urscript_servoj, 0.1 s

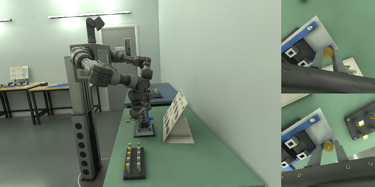R joints 69 50 -94 103 -74 -17 146, 449 -347 114, 0 0 -100, -9 -100 0, 34. L joints 78 -2 -107 82 -72 -10 137, 462 -1 115, 0 0 -100, 60 80 0, 24. Torso joints 882. Base. Camera 645 -1278 552, -17 96 -23, 98 16 -6
servoj([1.2029, 0.8669, -1.6320, 1.7965, -1.2833, -0.3044, 2.5563]) # right
rq_move(176) # right
servoj([1.3534, -0.0344, -1.8729, 1.4324, -1.2507, -0.1745, 2.3976]) # left
rq_move(199) # left
set_torso([0.882])
set_base([0.000, 0.000, 0.0000])

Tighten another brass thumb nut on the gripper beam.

servoj([1.2408, 0.8629, -1.6937, 1.7985, -1.2495, -0.2891, 2.0598]) # right
servoj([1.4068, -0.0539, -1.9672, 1.4498, -1.1684, -0.1162, 1.9415]) # left
rq_move(255) # left
set_base([0.000, 0.000, -0.0001])
